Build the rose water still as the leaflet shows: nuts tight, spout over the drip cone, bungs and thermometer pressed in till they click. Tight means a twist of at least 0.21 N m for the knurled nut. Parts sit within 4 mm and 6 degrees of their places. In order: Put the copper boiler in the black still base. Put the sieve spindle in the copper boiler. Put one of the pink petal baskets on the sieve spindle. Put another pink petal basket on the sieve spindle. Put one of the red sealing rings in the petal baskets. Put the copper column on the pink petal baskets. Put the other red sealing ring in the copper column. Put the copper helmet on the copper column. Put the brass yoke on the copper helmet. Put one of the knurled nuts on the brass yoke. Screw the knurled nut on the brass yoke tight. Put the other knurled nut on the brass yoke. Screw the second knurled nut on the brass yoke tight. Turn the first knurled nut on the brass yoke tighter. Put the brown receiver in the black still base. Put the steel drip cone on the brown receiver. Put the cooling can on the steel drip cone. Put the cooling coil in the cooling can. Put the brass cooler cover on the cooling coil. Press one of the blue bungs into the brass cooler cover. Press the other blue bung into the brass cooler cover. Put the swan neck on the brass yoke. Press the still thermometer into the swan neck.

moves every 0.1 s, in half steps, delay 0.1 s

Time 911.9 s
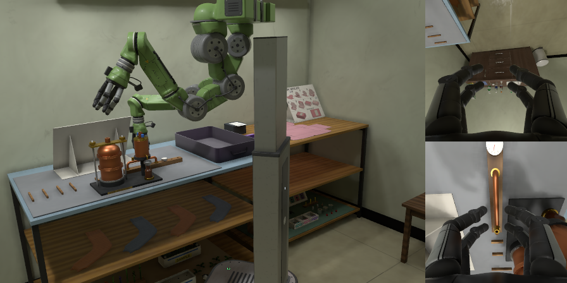C515 R400637730500600500556500417030t518477647i518523647m482523646r482477647e475564717 L403552571448582476542500409045t518531646i518469647m482469647r482531646e478561606

hold
R500522498
R498546496
R500560496
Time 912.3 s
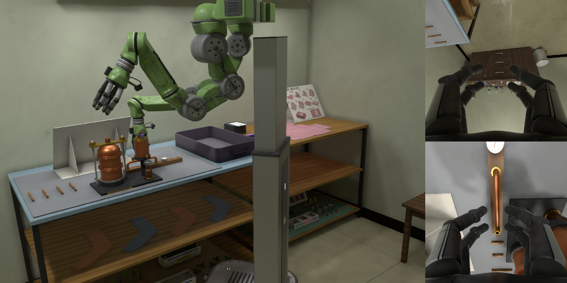C515 R399640730500600500556500417030t518477647i518523647m482523646r482477647e475564717 L403552571448582476542500409045t518531646i518469647m482469647r482531646e478561606

R502554500
R504534500
hold
R502498500
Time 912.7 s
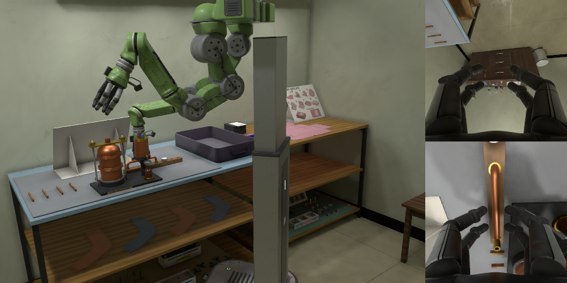C515 R399649730500600500556500417030t518477647i518523647m482523646r482477647e472564718 L402552571448582476542500409045t518531646i518469647m482469647r482531646e478561606

hold
hold
hold
hold
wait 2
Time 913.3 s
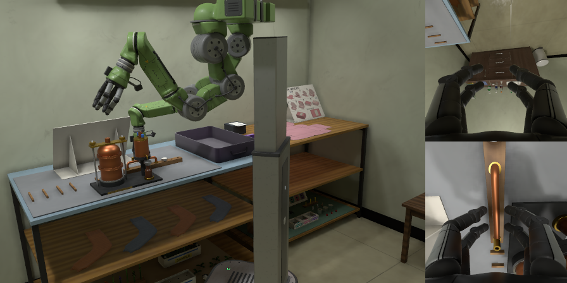C515 R399649730500600500556500417030t518477647i518523647m482523646r482477647e472564717 L402552571448582476542500409045t518531646i518469647m482469647r482531646e478561606

R502498500
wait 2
R502500500
hold
Rt500505500i500495500m500496500r500505500
hold
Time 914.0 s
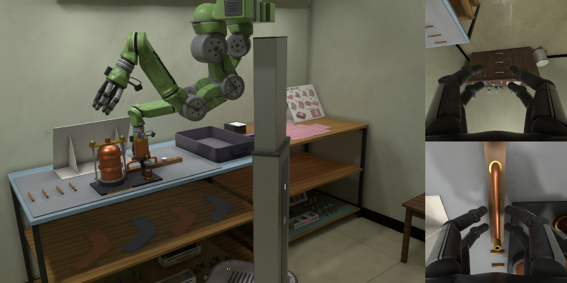C515 R399650730500600500556500417029t518477647i518523647m482523646r482477647e472564717 L402552571448582476542500409045t518531646i518469647m482469647r482531646e478561606

Rt500505500i500495500m500496500r500505500
R502498500t500505500i500495500m500496500r500505500
Rt500505500i500495500m500496500r500505500
R502500500t500505500i500495500m500496500r500505500
